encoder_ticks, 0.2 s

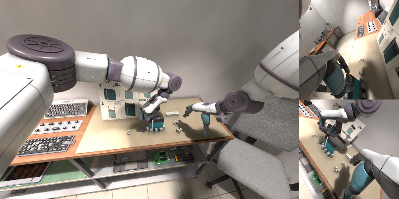R joints 3 147 -23 140 151 20 -24, 491 -368 142, 0 0 -100, 97 23 0, 119, tips 21 -14 152, 30 130 154, 6 130 154. L joints 125 -1 -111 87 -67 105 15, 593 -130 132, 0 0 -100, 37 -93 0, 1, tips 25 -42 133, 27 -73 135, 9 -54 80. Torso joints 473. Camera 203 -23 588, 77 -21 -61, -26 -97 0
2083,3720,1786,3639,3770,2270,1779,119,21,-14,152,30,130,154,6,130,154,3472,2032,783,3032,1282,3248,2217,1,25,-42,133,27,-73,135,9,-54,80,473

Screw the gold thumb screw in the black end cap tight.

2083,3720,1785,3640,3770,2271,1779,119,21,-13,152,30,130,154,6,130,155,3449,2058,793,2966,1432,3194,2481,2,25,-41,133,26,-74,135,9,-55,79,474
